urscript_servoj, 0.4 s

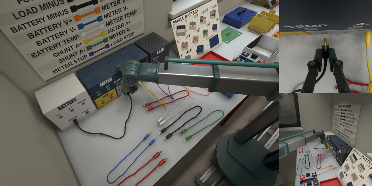R joints 49 88 168 168 -14 -72 43, 572 -685 72, 1 -36 -93, -100 0 -1, 14. Torso joints 680. Base. Camera 789 -235 700, -33 -51 -80, -79 61 -6
servoj([0.8577, 1.5390, 0.168, 0.168, -0.2462, -1.2583, 0.7549])
rq_move(217)
set_torso([0.680])
set_base([0.000, 0.000, 0.0000])

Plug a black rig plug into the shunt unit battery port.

servoj([0.8589, 1.5052, 0.169, 0.169, -0.2461, -1.2231, 0.7596])
rq_move(255)
set_base([0.000, 0.000, -0.0005])
